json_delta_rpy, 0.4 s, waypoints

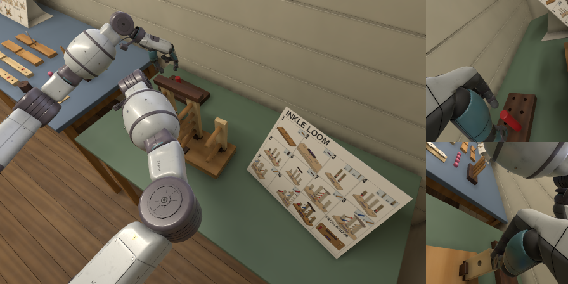R 780 423 928, 33 10 -94, 19 97 17, 0, tips 17 52 152, 25 64 155, 9 56 78. L 931 495 959, 10 -5 -99, -83 55 -12, 24, tips 21 -27 153, 22 -89 155, 8 -54 93. Base. Camera 526 -345 1637, 36 47 -81, 77 -64 -3

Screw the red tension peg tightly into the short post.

{"right": {"position": {"x": 4.0, "y": 1.1, "z": -20.0}, "rotation": {"roll": -0.3, "pitch": 0.6, "yaw": 0.1}, "thumb": {"thumb_x": 7.4, "thumb_y": 25.0, "thumb_z": -10.5}, "index": {"index_x": 4.9, "index_y": -27.6, "index_z": -12.8}, "middle": {"middle_x": 0.0, "middle_y": 0.0, "middle_z": -0.1}}, "left": {"position": {"x": 26.9, "y": -15.9, "z": -30.4}, "rotation": {"roll": 3.0, "pitch": 5.3, "yaw": -10.9}, "grip": 0.19, "thumb": {"thumb_x": 0.1, "thumb_y": -0.6, "thumb_z": -0.2}, "index": {"index_x": -0.3, "index_y": 0.2, "index_z": 0.1}, "middle": {"middle_x": 0.4, "middle_y": 0.3, "middle_z": -0.4}}, "base": {"forward": 0.0, "left": 0.2, "turn_left": 0.0}}
